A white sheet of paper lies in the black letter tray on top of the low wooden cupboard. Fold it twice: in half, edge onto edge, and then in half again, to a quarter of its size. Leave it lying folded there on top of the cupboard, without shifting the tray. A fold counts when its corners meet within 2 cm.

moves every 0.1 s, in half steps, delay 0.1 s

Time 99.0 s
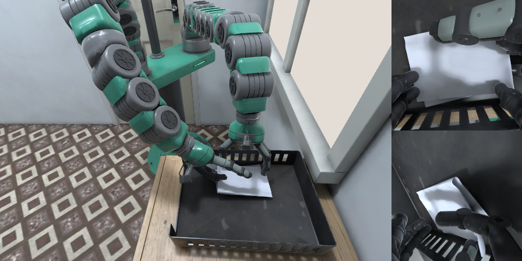C542 R513619334565576490432563537066t500425646i512486624m488531647e443522379 L528619342497597476404504527097t500558646i512444647m488444647e521547422

L498518501
L498518501
L499518503
L499512503
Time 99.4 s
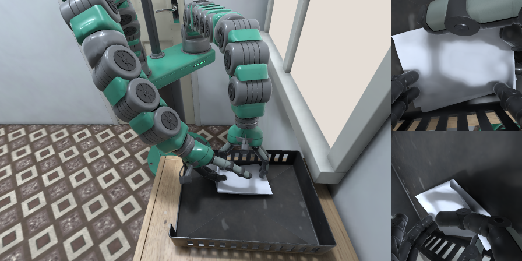C542 R513620334565576490432563537067t500425646i512486624m488532647e443522378 L528623343497597475404504527097t500558646i512444647m488444647e520547422

hold
hold
hold
R501498494 Lt500501500
R504498491500498500500
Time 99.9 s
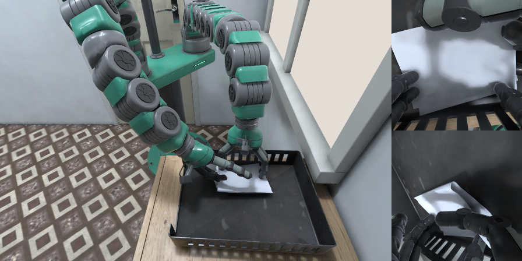C542 R514620334565575489432563537067t500425646i512486624m488533647e443522378 L528624343496597475404503526097t500558646i512444647m488443647e521547422

R504496488500496500500
R506496487500496500500
R505496485498496501500
R506498487498494501500
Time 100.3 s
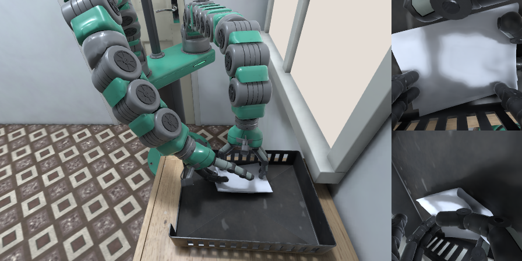C542 R514619332565576491431563536068t500425646i512486624m488533647e445523377 L528624343496597475404503526098t500558645i512444647m488443647e521547422

R504498488497490499500
R503500486496490500500 Lm500499499
R502500485496490500500
R502500485496490500500
